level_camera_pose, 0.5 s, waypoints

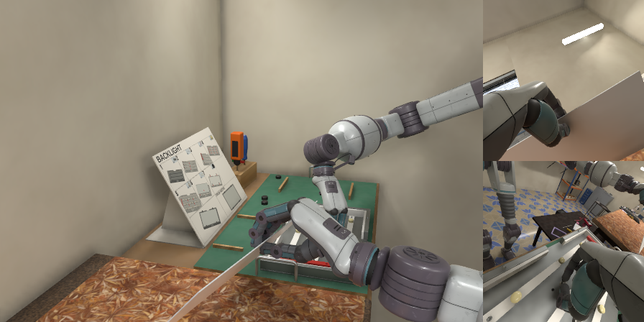R 268 578 1215, -1 99 12, 8 12 -99, 0, tips 24 43 133, 27 70 136, 9 55 92. L 38 348 697, -73 50 47, 42 87 -27, 0, tips 22 -46 152, 29 -62 153, 7 -64 153. Base. Camera 599, 0 28 96, 100 1 0
R567645554499599512508512401000t500500500i500500500m500500500 L509587424427550547542587473000t500500500i500500500m500500500 B500500500

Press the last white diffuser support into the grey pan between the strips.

R568641556t500506498i501495498m500499492 Lt505474489i500520490m500508496
